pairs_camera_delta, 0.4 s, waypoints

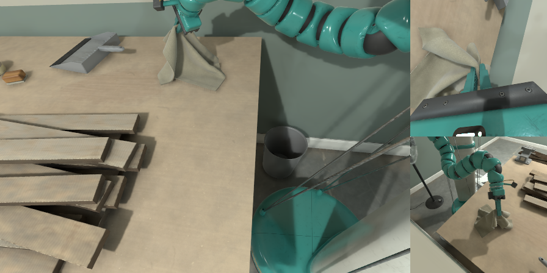R -88 -364 723, -33 0 94, -39 -91 -14, 7. Camera 1318, -9 -61 -79

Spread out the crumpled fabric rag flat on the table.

position x=-27 y=-26 z=+38 rotation rx=+0.2 ry=-0.1 rz=+0.0 grip=-3
